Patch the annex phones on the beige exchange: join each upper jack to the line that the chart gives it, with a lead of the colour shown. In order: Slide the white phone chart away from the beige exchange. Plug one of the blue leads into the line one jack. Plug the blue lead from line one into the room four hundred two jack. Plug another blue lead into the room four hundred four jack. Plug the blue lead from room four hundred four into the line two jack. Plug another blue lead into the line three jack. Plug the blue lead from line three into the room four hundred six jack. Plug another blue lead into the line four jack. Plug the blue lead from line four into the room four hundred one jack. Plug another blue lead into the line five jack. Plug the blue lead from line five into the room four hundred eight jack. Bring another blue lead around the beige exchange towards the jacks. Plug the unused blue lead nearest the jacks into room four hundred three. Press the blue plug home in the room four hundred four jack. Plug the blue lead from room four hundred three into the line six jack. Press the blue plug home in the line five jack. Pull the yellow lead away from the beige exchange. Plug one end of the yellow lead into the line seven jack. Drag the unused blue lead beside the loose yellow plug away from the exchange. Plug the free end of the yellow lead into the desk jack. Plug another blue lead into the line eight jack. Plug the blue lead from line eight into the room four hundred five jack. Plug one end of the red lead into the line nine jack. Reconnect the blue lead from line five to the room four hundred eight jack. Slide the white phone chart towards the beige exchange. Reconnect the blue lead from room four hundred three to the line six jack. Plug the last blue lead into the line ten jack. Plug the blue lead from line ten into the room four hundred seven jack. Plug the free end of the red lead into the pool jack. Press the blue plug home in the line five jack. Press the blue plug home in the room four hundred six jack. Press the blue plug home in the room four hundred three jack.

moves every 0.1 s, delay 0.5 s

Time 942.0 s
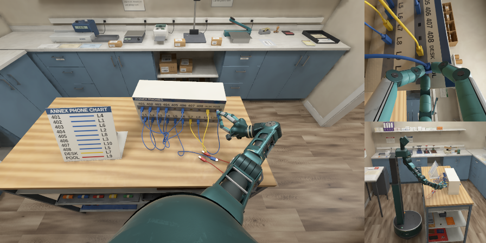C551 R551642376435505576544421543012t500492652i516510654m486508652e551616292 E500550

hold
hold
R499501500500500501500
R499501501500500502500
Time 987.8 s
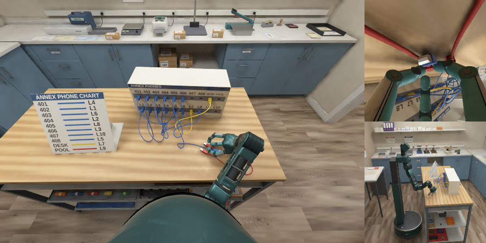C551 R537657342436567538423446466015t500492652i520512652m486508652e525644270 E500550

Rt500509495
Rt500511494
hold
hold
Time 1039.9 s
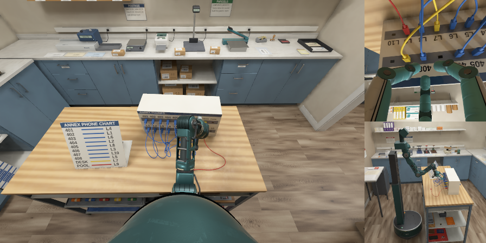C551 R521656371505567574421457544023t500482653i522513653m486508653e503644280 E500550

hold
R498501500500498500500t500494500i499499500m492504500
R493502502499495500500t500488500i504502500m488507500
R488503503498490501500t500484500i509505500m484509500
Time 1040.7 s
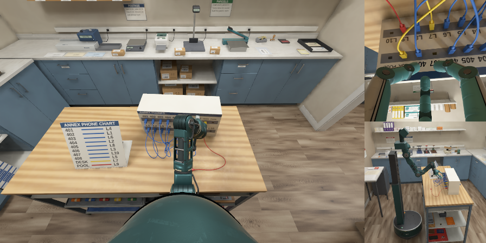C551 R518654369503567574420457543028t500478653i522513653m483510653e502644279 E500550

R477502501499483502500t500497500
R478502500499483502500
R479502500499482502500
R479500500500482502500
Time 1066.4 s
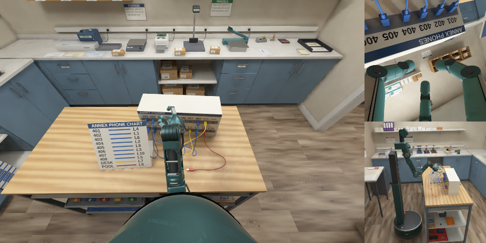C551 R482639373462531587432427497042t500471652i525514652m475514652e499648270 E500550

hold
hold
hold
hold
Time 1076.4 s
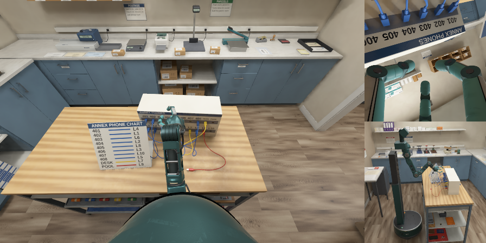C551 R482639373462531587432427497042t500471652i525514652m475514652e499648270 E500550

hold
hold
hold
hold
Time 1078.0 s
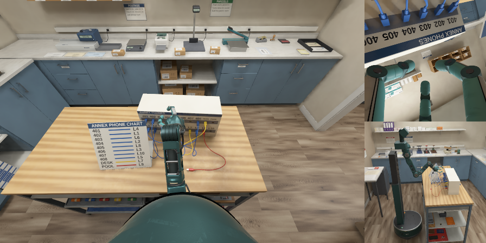C551 R482639373462531587432427497042t500471652i525514652m475514652e499648270 E500550

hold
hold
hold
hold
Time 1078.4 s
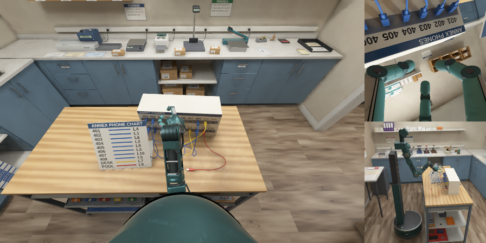C551 R482639373462531587432427497042t500471652i525514652m475514652e499648270 E500550

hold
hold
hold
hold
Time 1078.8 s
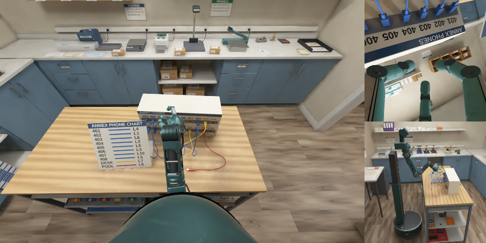C551 R482639373462531587432427497042t500471652i525514652m475514652e499648270 E500550

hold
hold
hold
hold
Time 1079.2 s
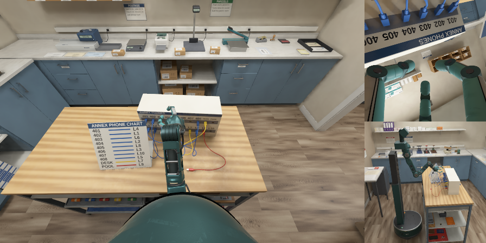C551 R482639373462531587432427497042t500471652i525514652m475514652e499648270 E500550

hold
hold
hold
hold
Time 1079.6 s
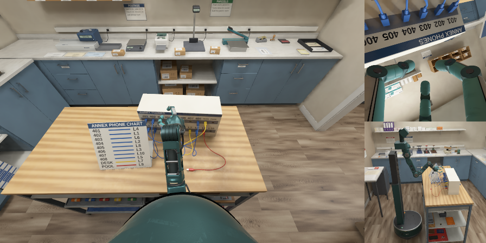C551 R482639373462531587432427497042t500471652i525514652m475514652e499648270 E500550

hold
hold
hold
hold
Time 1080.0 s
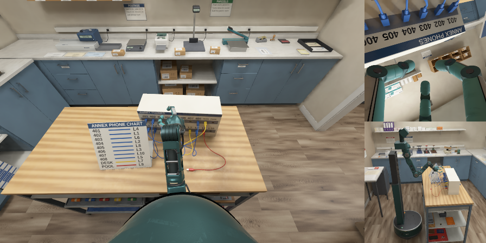C551 R482639373462531587432427497042t500471652i525514652m475514652e499648270 E500550

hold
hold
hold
R500501498
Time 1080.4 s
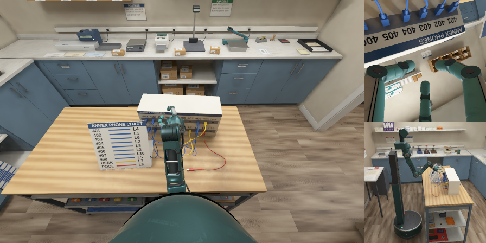C551 R482639373462531587432427497042t500471652i525514652m475514652e499648270 E500550

R500503495500500500500
R500505492
R499506490501500500500
R499508489
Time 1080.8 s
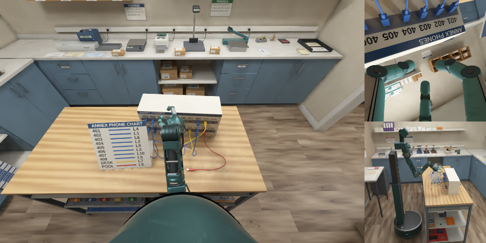C551 R482639373462531587432427497042t500471652i525514652m475514652e499648270 E500550

R499508489501500501500
R500508489501500501500
R500508489501500501500
R500508489501500500500
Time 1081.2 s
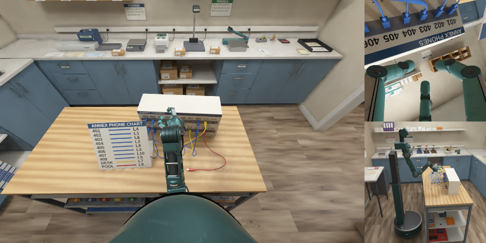C551 R482640372463531587432427497042t500471652i525514652m475514652e499648268 E500550

R499508490502500500500
R499508490502500501500
R500509490502500501500
R500509489502500501500
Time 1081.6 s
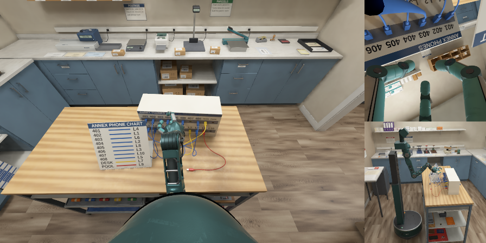C551 R481643367462529588433426495042t500471652i525514652m475514652e499650262 E500550

R500509489502500501500
R500506492502500501500
R499504495
hold
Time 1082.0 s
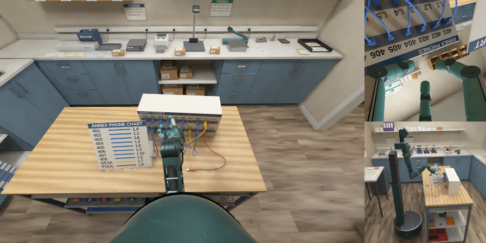C551 R481646363462526589433426494042t500471652i525514652m475514652e500652255 E500550

hold
hold
R501504497499497498500
R501508493497495496500
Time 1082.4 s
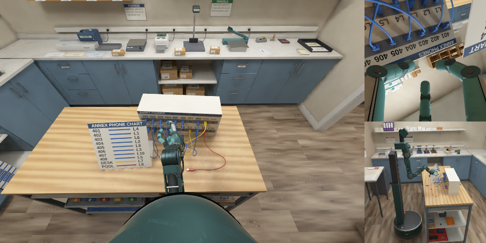C551 R481650359462523589434425492042t500471652i525514652m475514652e501652248 E500550

R502514488495491493500
R503517485494489491500
R503519483493487490500
R503520482493487491500
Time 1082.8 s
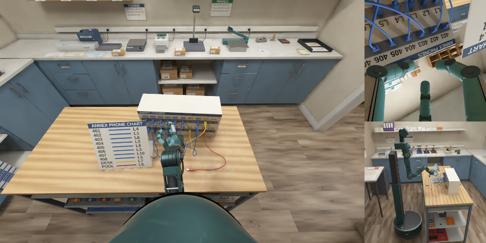C551 R481650359462523590434425491042t500471652i525514652m475514652e502652247 E500550

R503519482493486491500
R503519482493486491500
R503518482494485492500
R503519481494485493500
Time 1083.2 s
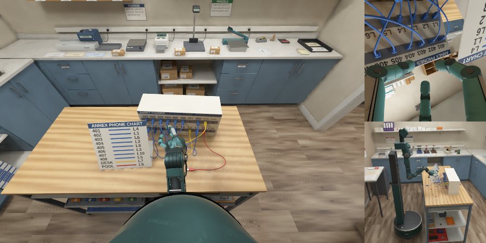C551 R482656354454532583429431488042t500471652i525514652m475514652e502653245 E500550

R503518480494485493500
R503518481494485493500
R503518481495484494500
R504518481495484494500
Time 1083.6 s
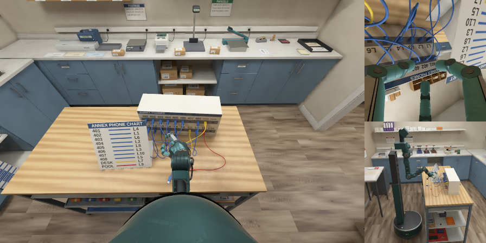C551 R483664346445546569423439479042t500471652i525514652m475514652e502653242 E500550

R504517481495484495500
R503517480495484495500
R503517480496483496500
R503517479497483496500
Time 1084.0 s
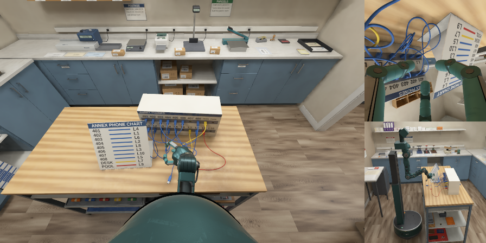C551 R484672338437557552423445467042t500471652i525514652m475514652e502653241 E500550

R504518479497483496500
R504518478497483497500
R503518478497483498500
R503519478498482498500
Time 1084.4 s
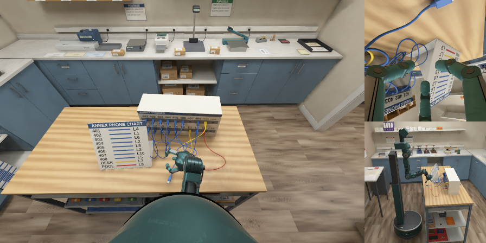C551 R485679329432565532428448454042t500471652i525514652m475514652e502653240 E500550

R504519478499482498500
R505518479500483498500
R503514483500487499500
R502509490500492500500
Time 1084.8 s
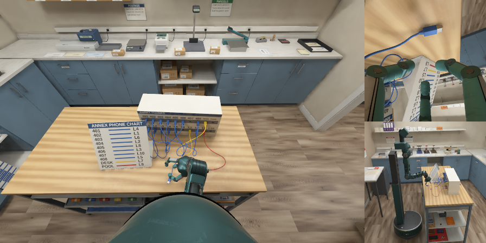C551 R487687320429570512439449439042t500471652i525514652m475514652e502653239 E500550

R500504495500496500500
hold
R500500500
hold
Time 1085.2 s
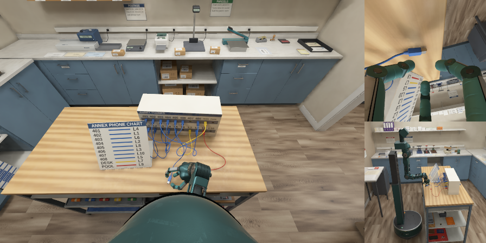C551 R488695310431572493455449427042t500471652i525514652m475514652e501653238 E500550

Rt500508500m509495500
Rt500511503m510494500
Rt500512502m509495500
Rt500515499m505497500
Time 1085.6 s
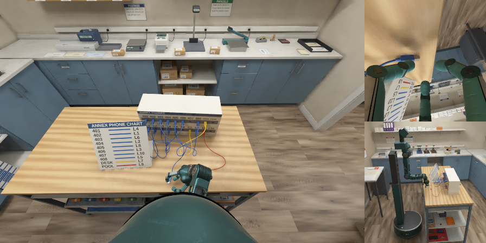C551 R489697307431572488460449423042t500471652i525514652m475514652e501653238 E500550

Rt500511498
hold
hold
hold
hold
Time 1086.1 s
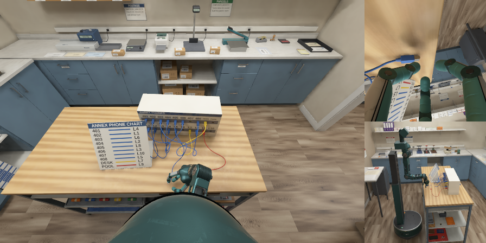C551 R489697307432572488460449423026t500483654i525514652m484509653e501653238 E500550

hold
R499509500
R498517500
R498519500
R498514500
R495508501
R491503501
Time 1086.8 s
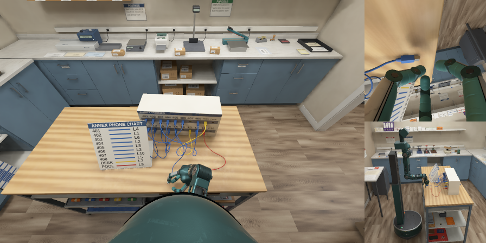C551 R489697307432572488460449423019t500492652i525514652m486508653e501653238 E500550

R489501501
R488500501
R488499503
R488499504
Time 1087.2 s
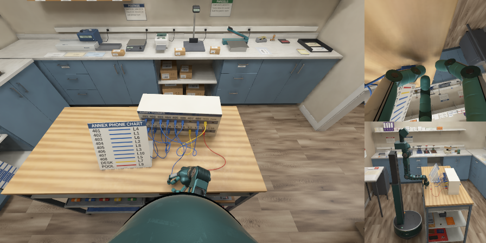C551 R488704307431572488460449423019t500492652i525514652m486508653e501653238 E500550

R488500506
R489500506
R493500504
hold
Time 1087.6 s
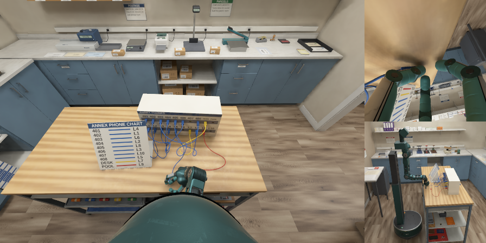C551 R484704308432572488460449423019t500492652i525514652m486508653e501653237 E500550

hold
hold
hold
R497500503500506500500
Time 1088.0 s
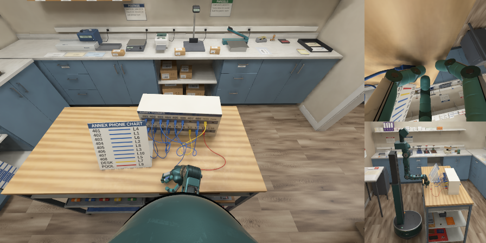C551 R479704310432572488460449423019t500492652i525514652m486508653e502653238 E500550

R493500507500512500500
R492500510500514500500
R492500510500514500500
R493499512500515500500
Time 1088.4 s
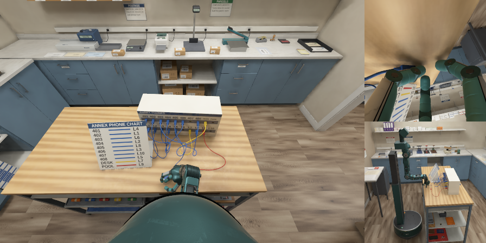C551 R478704310432572488460449423019t500492652i525514652m486508653e502653238 E500550

R495498511500514500500
R497495507
R499492502500501500500
R503489504500494502500
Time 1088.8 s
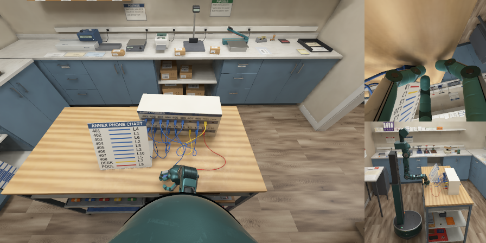C551 R476704313431572497451449429019t500492652i525514652m486508653e502653236 E500550

R508488510501488504500
R515490515501484505500
R519494517500484504500
R514497512500490503500
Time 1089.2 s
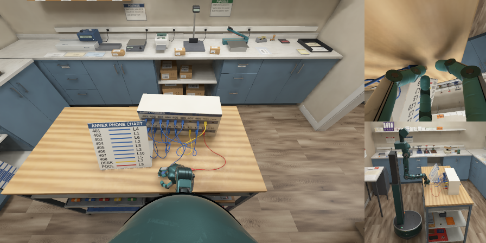C551 R474703317431572509439449439019t500492652i525514652m486508653e502652235 E500550

R505499505500496501500
hold
hold
R500500499
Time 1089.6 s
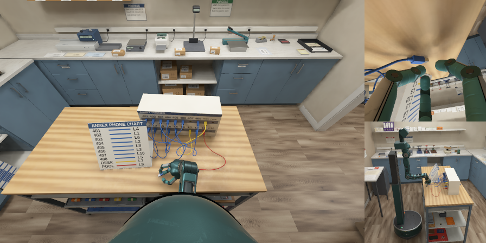C551 R477699320427569500451447431019t500492652i525514652m486508653e503653243 E500550

hold
R500499501500499500500
R498498502500496500500
R496497503500493500500
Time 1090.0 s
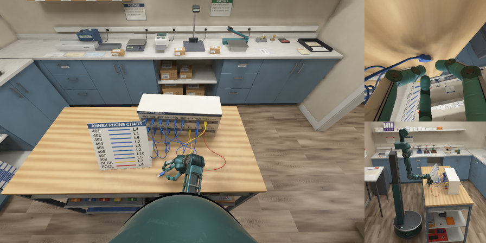C551 R480698323426567493459446426019t500492652i525514652m486508653e504652249 E500550

R495497503500489500500
R494497504500487500500
R494498505500487500500
R494500505500488500500
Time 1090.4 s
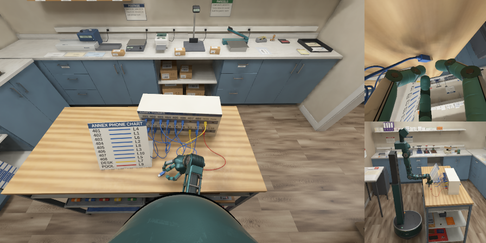C551 R480698323426567492459446426019t500492652i525514652m486508653e504652249 E500550

R493501505500487500500
R493502504500487500500
R493504505500487500500
R494505504500489500500
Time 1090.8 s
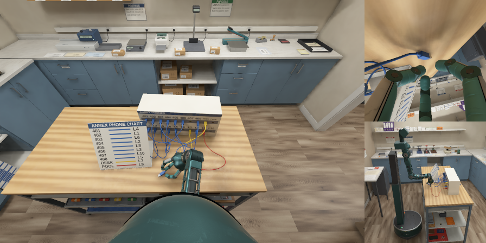C551 R478697324428567482470446421019t500492652i525514652m486508653e505652255 E500550

R496504503500492500500
R499503501500496500500
hold
R500500500
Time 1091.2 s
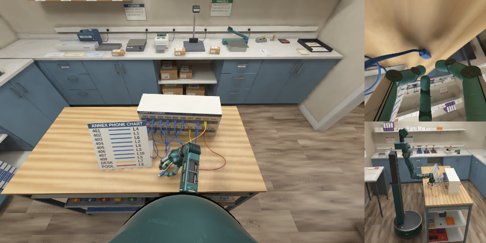C551 R476697325433567469485446417019t500492652i525514652m486508653e505650263 E500550

hold
hold
R497502499500498500500
R495504499500496500500
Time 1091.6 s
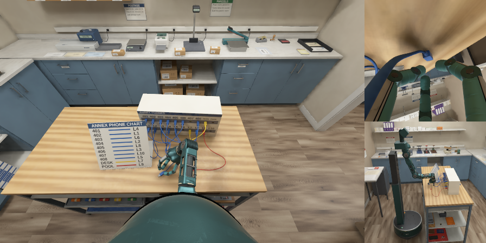C551 R474699326437567461495446416019t500492652i525514652m486508653e505648268 E500550

R495506499500496500500
R496507499500497500500
R497508499
R499509500
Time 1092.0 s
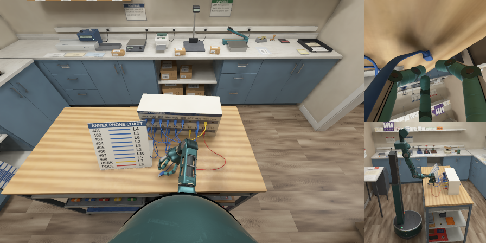C551 R474699327437567461495446416019t500492652i525514652m486508653e504648269 E500550

R500508500
R501505500
R501503499
R502502498
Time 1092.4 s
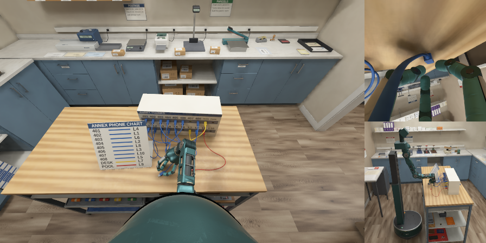C551 R472701326439567458499446416019t500492652i525514652m486508653e504648270 E500550

hold
hold
hold
Ri491495502
